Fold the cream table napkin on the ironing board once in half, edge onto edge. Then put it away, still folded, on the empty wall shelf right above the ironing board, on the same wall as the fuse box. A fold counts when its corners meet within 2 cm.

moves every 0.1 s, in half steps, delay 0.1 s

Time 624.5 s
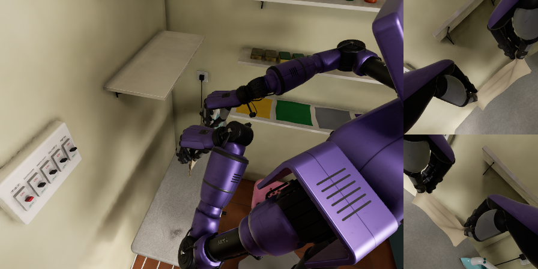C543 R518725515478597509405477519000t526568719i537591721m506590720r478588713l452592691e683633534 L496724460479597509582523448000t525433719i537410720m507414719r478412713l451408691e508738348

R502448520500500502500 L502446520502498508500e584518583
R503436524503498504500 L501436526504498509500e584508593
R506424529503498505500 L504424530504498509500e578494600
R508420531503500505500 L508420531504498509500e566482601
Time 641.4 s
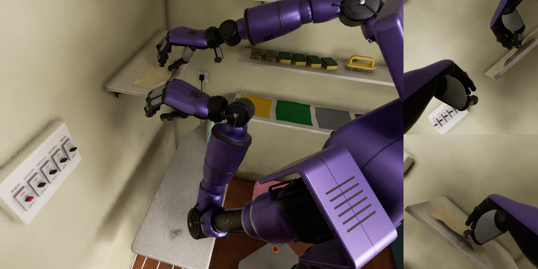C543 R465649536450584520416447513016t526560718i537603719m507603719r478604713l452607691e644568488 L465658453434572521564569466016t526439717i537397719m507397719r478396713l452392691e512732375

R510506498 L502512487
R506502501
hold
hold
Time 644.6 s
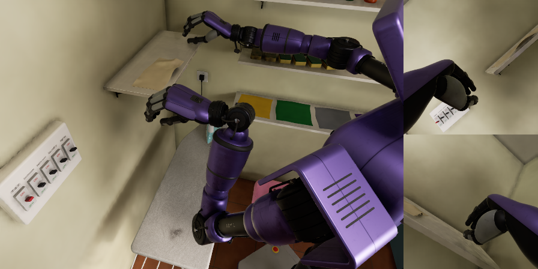C543 R488645610417552521449415513017t526560718i537603719m507603719r478604713l452607691e671629529 L465660451433572520564569466016t526439717i537397719m507397719r478396713l452392691e516736371

hold
hold
hold
hold
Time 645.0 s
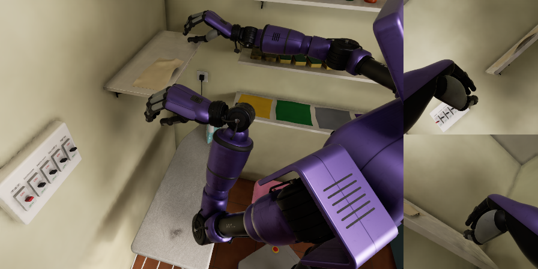C543 R488644611417551522450414514017t526560718i537603719m507603719r478604713l452607691e671631529 L465660451433571520564569466016t526439717i537397719m507397719r478396713l452392691e516736372

hold
R504508491
hold
R502508491
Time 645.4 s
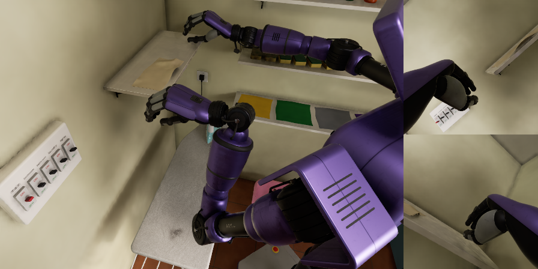C543 R488644611417551522450414514017t526560718i537603719m507603719r478604713l452607691e671631529 L465660451433571520564569466016t526439717i537397719m507397719r478396713l452392691e516736371

hold
hold
R507506493
R512496489t500492500i500508500m500508500r500508500l500508500 Lt500509500i500491500m500491500r500491500l500491500
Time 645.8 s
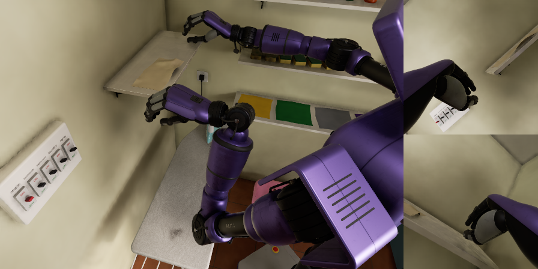C543 R488644611417551522450414514017t526560718i537603719m507603719r478604713l452607691e670631529 L465660451433571520564569466016t526439717i537397719m507397719r478396713l452392691e516736371

R520480486500502498500t500484500i500516500m500516500r500517500l501514500 Lt500517500i500483500m500485500r500483500l501486500
R529468480t500477500i500517500m500521500l499521500 Lt500524500i500483500m500485499l499478500
R537462472497500496500t500474500i500520500m500525500r500519500l500524500 Lt500526500i500479500m500483500r500481500l500474500
R543472463t500474499i500524500m500524500r500524500l500525500 Lt500526500i500476500m500476500r500475500l500474500
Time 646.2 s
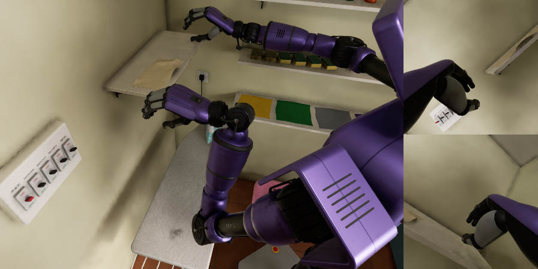C543 R492638609418552524450415514054t526541718i537620719m507622719r478620713l452626691e676629532 L465660451433572520564569466053t526460718i537379719m507381719r478380713l452373691e516736371

R548486455498498498500i500522500m500519500r500522500l501515500 Li500479500m500476500r500477500l501484500
R550508447498498498500t500490500r500514500l500508500 Lm500484500l500493500
R549516441498498498500l500505500 Ll500498500
R546524434
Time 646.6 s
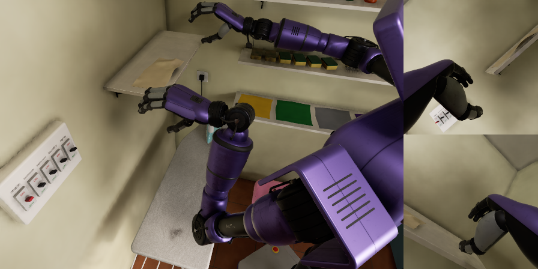C543 R504632601420554526449416516099t526519718i537644719m507645719r478645713l452647691e694632537 L465660451433572520564569466099t526481718i537356719m507355719r478355713l452351691e516736371

R538528427496496499500i500501500
R533530422e520542500
R529528421497494496500
R526526425497496496500e514528497
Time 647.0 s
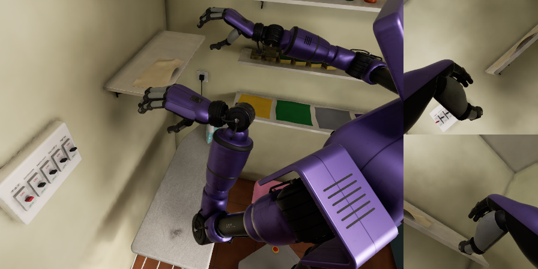C543 R515636588420554527449416517100t526518718i537645719m507645719r478645713l452650691e707650538 L465660451433572520564569466100t526482717i537356719m507355719r478354713l452351691e516736372

R524522428497496496500
R520522430499496494500
R517514441
R510512457499496496500
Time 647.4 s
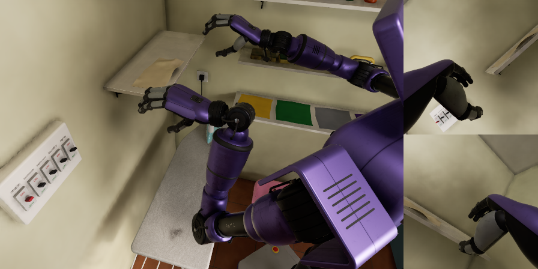C543 R521639576422556528448417519101t526518718i537645719m507645719r478645713l452650691e713662537 L465660451433572520564569466100t526482717i537356719m507355719r478354713l452351691e516736372

R501510477
hold
hold
hold
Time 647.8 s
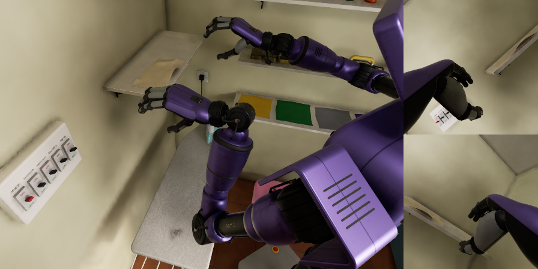C543 R522641572422556527447417518101t526518718i537645719m507645719r478645713l452650691e715663536 L465660451433571520564569466100t526482717i537356719m507355719r478354713l452351691e516736372

hold
R503500493
R502502491
R500502490
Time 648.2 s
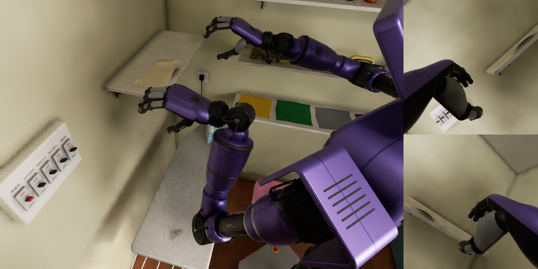C543 R522641572422557526446418518101t526518718i537645719m507645719r478645713l452650691e715662537 L465660451433571520564569466100t526482717i537356719m507355719r478354713l452351691e516736372

hold
hold
hold
hold
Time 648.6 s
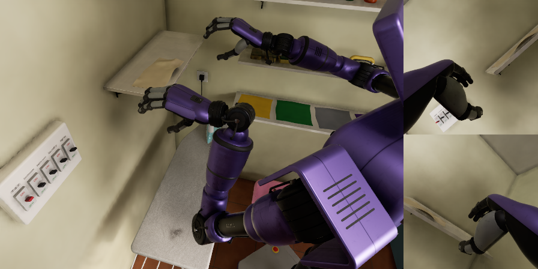C543 R522641571422557526446418518101t526518718i537645719m507645719r478645713l452650691e715662537 L465660451433571520564569466100t526482717i537356719m507355719r478354713l452351691e516736372

hold
hold
hold
hold
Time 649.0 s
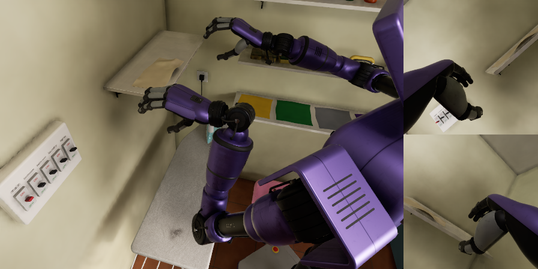C543 R522641571422557526446418518101t526518718i537645719m507645719r478645713l452650691e715662537 L465660451433571520564569466100t526482717i537356719m507355719r478354713l452351691e516736372

hold
hold
hold
hold
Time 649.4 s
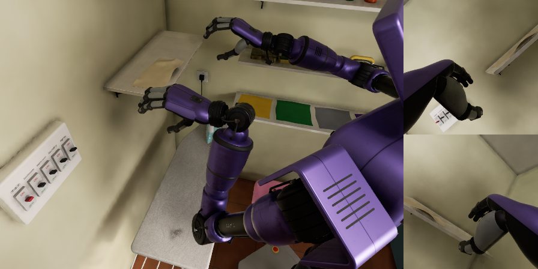C543 R522641571422557526446418518101t526518718i537645719m507645719r478645713l452650691e715662537 L465660451433571520564569466100t526482717i537356719m507355719r478354713l452351691e516736372

hold
hold
hold
hold
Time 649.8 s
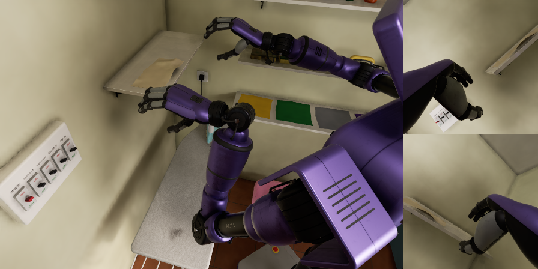C543 R522641571422557526446418518101t526518718i537645719m507645719r478645713l452650691e715662537 L465660451433571520564569466100t526482717i537356719m507355719r478354713l452351691e516736372

done
